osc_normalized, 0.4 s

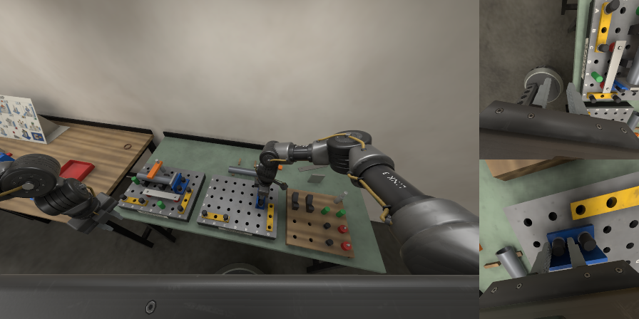R 496 -112 82, 0 0 -100, -98 19 0, 32. L 310 449 227, 0 0 -100, 91 -42 0, 32. Base. Head 0 51. Camera 127 0 812, 63 0 -78, 0 -100 0

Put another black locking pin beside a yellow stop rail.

[-0.001, -0.003, 0.198, 0.000, 0.000, 0.000, 0.42, 0.000, 0.000, 0.000, 0.000, 0.000, 0.000, 0.42, 0.000, 0.000, 0.000, 0.000, 0.000]
